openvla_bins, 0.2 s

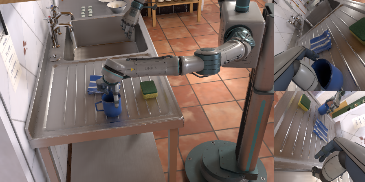R -38 -302 1599, -23 67 71, -35 62 -70, 20, tips 15 30 122, 24 65 123, 6 65 123, -9 31 78, -18 32 70. L -103 25 1252, 1 82 58, 38 53 -76, 93, tips 15 10 122, 23 -103 119, 7 -105 123, -8 -31 78, -18 -32 70. Camera 1720, -5 -81 -59

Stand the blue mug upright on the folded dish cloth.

128 128 128 128 128 128 55 128 128 128 128 128 128 128 128 128 128 128 128 128 128 128 128 135 133 128 128 127 255 128 128 128 128 128 128 128 128 128 128 128 128 128 128 128
